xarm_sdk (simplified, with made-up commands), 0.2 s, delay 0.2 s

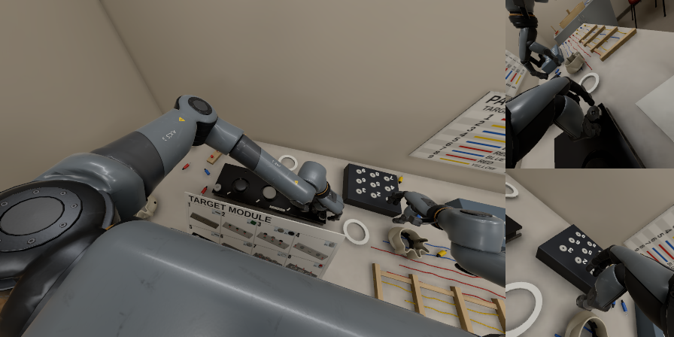R 451 -398 107, 0 1 -100, 100 2 0, 52, tips 17 12 124, 27 81 124, 6 81 125, -13 40 67. L 386 -172 61, -1 0 -100, 3 100 0, 23, tips 16 -19 123, 26 -73 125, 6 -44 75, -13 -40 66. Base. Head 17 57. Camera 117 22 685, 52 16 -84, 29 -96 0
right.set_servo_cartesian([450.9, -398.3, 106.8, -180.0, -0.3, 91.4])
right.set_gripper_position(461)
right.move_thumb(17.1, 12.5, 123.7)
right.move_index(26.7, 80.9, 124.4)
right.move_middle(5.6, 81.2, 124.6)
right.move_ring(-13.1, 40.3, 67.2)
left.set_servo_cartesian([385.8, -172.0, 60.9, 179.8, -0.4, 178.4])
left.set_gripper_position(206)
left.move_thumb(16.3, -18.9, 123.5)
left.move_index(25.9, -73.4, 125.0)
left.move_middle(5.6, -43.9, 74.6)
left.move_ring(-13.1, -40.1, 66.2)
base.move(0.0, 0.0, 0.0)
head.move(17.2, 57.3)

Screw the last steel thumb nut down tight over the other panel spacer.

right.set_servo_cartesian([450.8, -399.1, 106.4, -180.0, -0.4, 91.4])
right.set_gripper_position(456)
right.move_thumb(17.2, 12.6, 123.7)
right.move_index(26.6, 80.6, 124.1)
right.move_middle(5.6, 81.3, 124.6)
right.move_ring(-13.1, 40.3, 67.5)
left.set_servo_cartesian([386.2, -172.6, 60.5, 179.8, -0.2, 178.3])
left.set_gripper_position(156)
left.move_thumb(16.8, -23.4, 123.5)
left.move_index(25.4, -68.9, 125.0)
left.move_middle(5.6, -43.9, 74.3)
left.move_ring(-13.3, -40.2, 65.9)
